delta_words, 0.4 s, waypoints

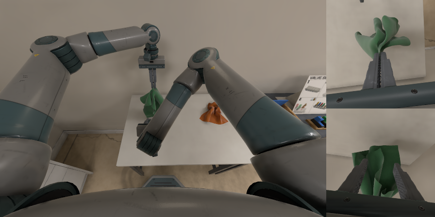R -53 542 331, -2 66 75, -100 0 -2, 60. L -56 429 503, 0 99 -12, -100 0 -2, 3. Base. Head 0 52. Camera 720, 0 79 61, 100 0 0

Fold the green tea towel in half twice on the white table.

R right 6 up 8 away 6 tipaway 4 L right 4 up 14 away 4 close 1 B500500500 E504500
